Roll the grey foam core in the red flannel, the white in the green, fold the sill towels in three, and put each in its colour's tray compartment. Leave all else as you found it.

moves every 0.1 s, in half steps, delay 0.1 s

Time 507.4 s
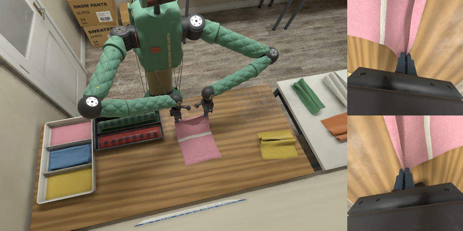C565 R503805380506596472521471406003e396695353 L556804392506596471478529593004e658733473

R489528538e518532496 L488532541497500499500
R491516528497500499500e512522497 L492516526
R493510514e505516497 L494508516499500498500
Re502506499
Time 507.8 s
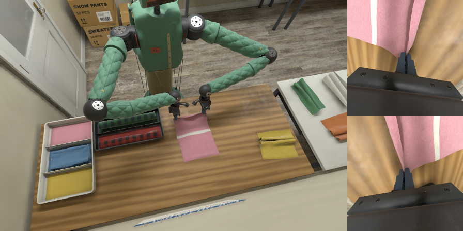C565 R501812388506595470521469407003e399700352 L554811399506595469478531592004e658737476

hold
hold
hold
hold
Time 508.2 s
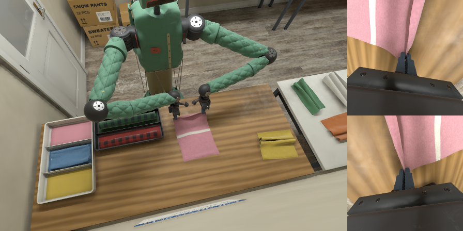C565 R501812388507595470521469407003e399701352 L554811400507595469478531592004e658737476

R497498504 L499500503
hold
hold
L498498501
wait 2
R498492496503500501500 L498492496503500501500
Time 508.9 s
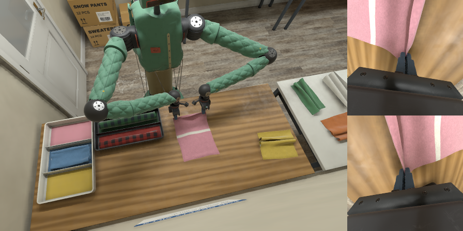C565 R501812388507595470521469407003e400701352 L554811400506595469478531592004e658737476

R500484491507500501500 L500486491507500501500
R504474485512500501500 L500478482512500501500
R503470479515500504500 L502470477517500503500
R504466471520500504500 L504464470520500504500
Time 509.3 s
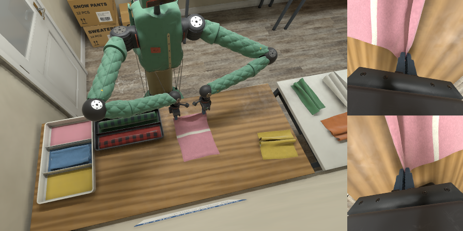C565 R502810387506596474521473406003e397699353 L555809398506596474478527594004e658736474

R508464465522500505500e480476505 L504464465522500505500
R508468461524500504500e484484503 L506468462525500506500e487478458
R509472458524500504500e487494501 L509472458527500505500
R508476456524500504500 L510476456527500505500
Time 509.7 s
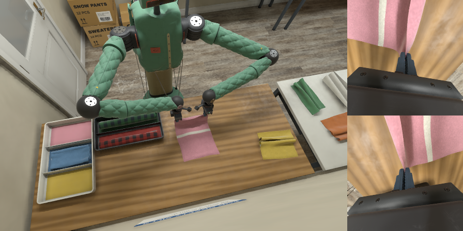C565 R504803380502599489522488403003e393694354 L556803391502599489477511597004e657732468

R508484456522500505500 L508484456528500507500
R508492456521500503500 L508490455527500505500
R510500456520500504500 L508496452525500506500
R508508455520502504500 L509504454524500504500
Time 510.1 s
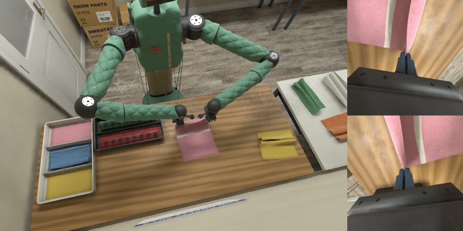C565 R506800370499600505522505403003e391695354 L558800381497600509477491597004e653729459

R508510455520500504500 L512510455524500504500
R507516457517500503500 L508518456524500504500
R506524460517500503500 L507526457524500504500
R506528462517500503500e528542494 L505530464522500505500
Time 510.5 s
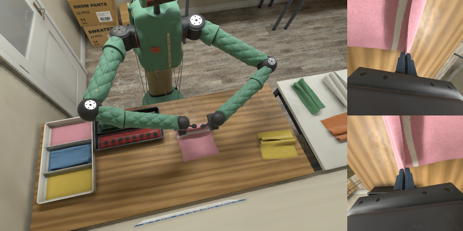C565 R508803361496598519521519404003e392701353 L561802371494596526478473594004e648731449

R506532466517500503500 L506532466522500505500
R504532471515500504500 L505532473520500504500
R502532477515500504500 L501532479520500504500
R501524484512500501500 L500522487514502502500
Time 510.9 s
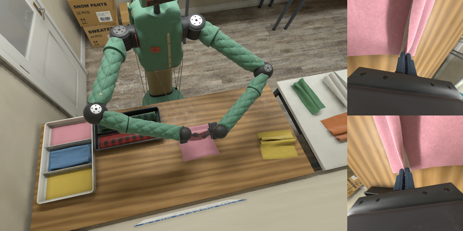C565 R509810353493595530520531407003e397708352 L562809364490591541479458588004e642736441

R500516491507500501500 L498512492509500500500
R498506496 L498504496504500500500
hold
hold
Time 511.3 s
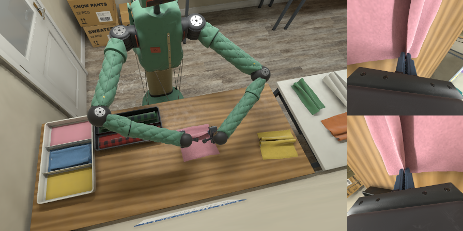C565 R510814350492593536520537409003e399713352 L563813361489587548480450584004e639738437

hold
hold
hold
hold
R498498501502500499537 L497496504500500500536
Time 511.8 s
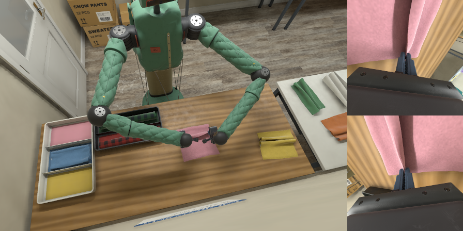C565 R510814350492593536520537409003e399713352 L562813361489587548480450585004e638738437

hold
hold
R497496504 L498498501
hold
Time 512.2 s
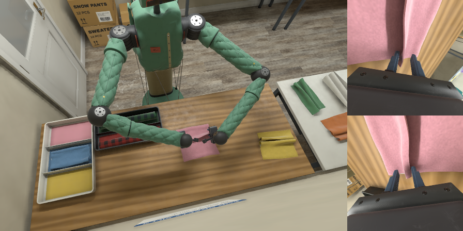C565 R510814350493593536520537409040e399713352 L562813362489587548480450585040e639738437

hold
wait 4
L498494501
hold
hold
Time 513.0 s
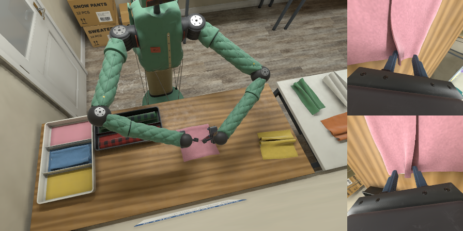C565 R510814350493593536520537409040e399713352 L563813361489587548480450585040e639739437

hold
R498488496497500499496 L499486498495500498496
R499476489493500499500 L500476491490500498500
R502462477486500498500 L503462479483500497500
R506454466480500496500 L506456466475500494500
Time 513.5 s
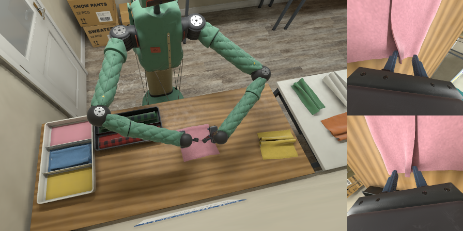C565 R510811349493594534520534408036e398710352 L563810360489589545480454587036e640736438

R509454454476500496500 L510454451468500493500
R511460442473500495500 L511460439464500493500
R515472427473500495500 L515470424463500491500e492482484
R515482418475500494500 L518480416464500490500e487486477
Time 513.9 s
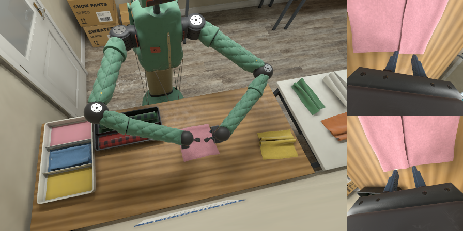C565 R512803338496598517521518404036e398702352 L565802349494597523478476595036e641731438

R517490419478500495500e530496497 L515492418470500492500e481496474
R515494427480500496500e531500496 L513496428475500494500e482504475
R513496443485500496500 L508496446480500496500
R507498464490500498500 L505496464486500498500
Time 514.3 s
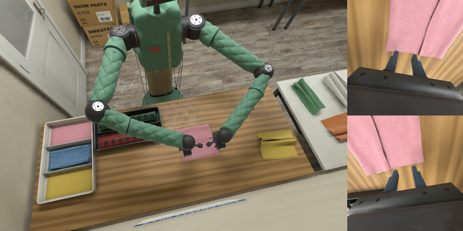C565 R516802322499600503521503402036e402700352 L569801333499600504478496597036e639730435

R503494483 L500492482
R500496496497500499500 L498494496497500499500
hold
hold
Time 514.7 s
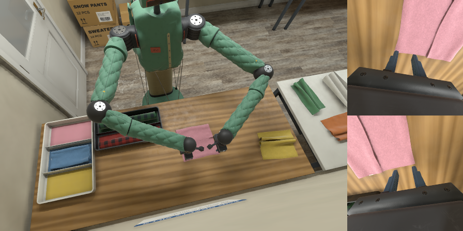C565 R517802319500600500521500402036e403700352 L569801330499600499478500597036e639730435

R498502501 L498504501
R501510502 L500510500
R503518501 L500518500
R503526501 L502524499
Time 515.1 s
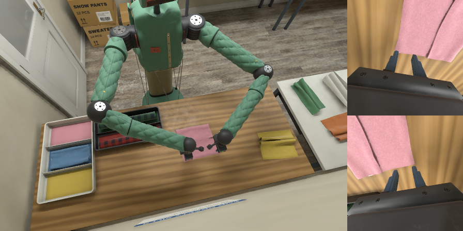C565 R518803318500600500521500402036e403701352 L570802330499600500478500597036e639731435

R504530498 L502530499
R504532498 L501534497
R505534497 L503536496
R504536500 L505534497
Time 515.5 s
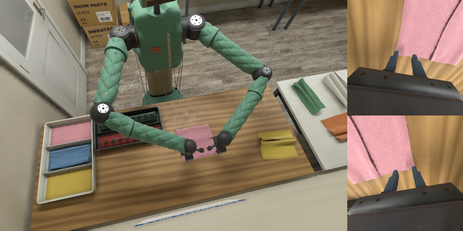C565 R519810318500600500521500402036e406706351 L570810329499600500478500597036e638735435

R503534501 L504530498e485516487
R503530501 L500530500
R500520500 L498522501
R498514501 L499514503
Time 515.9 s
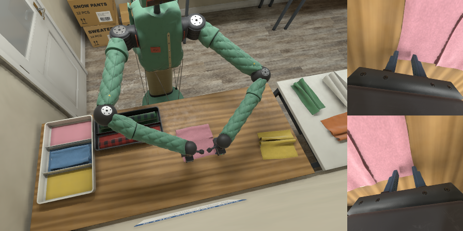C565 R520817317500600500521500402036e408709351 L571816328499600500478500597036e637736434

L500502500
hold
L499498503
hold
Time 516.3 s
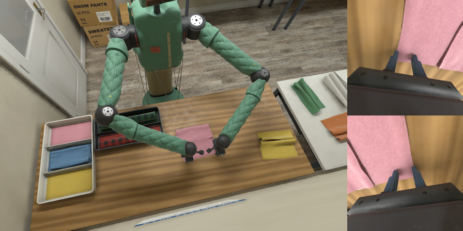C565 R520819317500600500521500402036e409711351 L572818328499600500478500597036e637737434

hold
hold
R496498502
R496502502 L496500502
R496504502 L496502502
